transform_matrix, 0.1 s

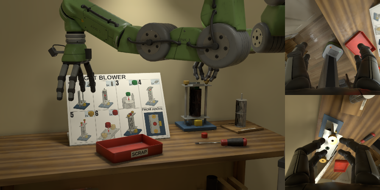R 542 -454 1088, 3 14 -99, -99 16 -1, 36, tips 19 -26 146, 18 26 146, -18 24 146, -18 -23 146. L 516 279 1113, 0 0 -100, 45 -89 0, 126, tips 18 74 147, 18 -74 147, -18 -74 147, -18 74 147. Base. Camera -372 916 1298, 68 -71 -18, -72 -69 0
right matrix: -0.158 -0.987 0.030 0.542 -0.977 0.161 0.140 -0.454 -0.143 -0.007 -0.990 1.088; gripper: 0.036; thumb: 0.019 -0.026 0.146; index: 0.018 0.026 0.146; middle: -0.018 0.024 0.146; ring: -0.018 -0.023 0.146
left matrix: 0.895 0.446 -0.001 0.516 0.446 -0.895 -0.002 0.279 -0.002 0.001 -1.000 1.113; gripper: 0.126; thumb: 0.018 0.074 0.147; index: 0.018 -0.074 0.147; middle: -0.018 -0.074 0.147; ring: -0.018 0.074 0.147
base: 0.000 0.000 0.000

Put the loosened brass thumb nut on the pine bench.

right matrix: -0.592 -0.802 0.087 0.550 -0.793 0.598 0.115 -0.455 -0.144 -0.001 -0.990 1.088; index: 0.018 0.025 0.146; ring: -0.018 -0.025 0.146
left matrix: 0.895 0.446 -0.002 0.516 0.446 -0.895 -0.002 0.279 -0.003 0.001 -1.000 1.113
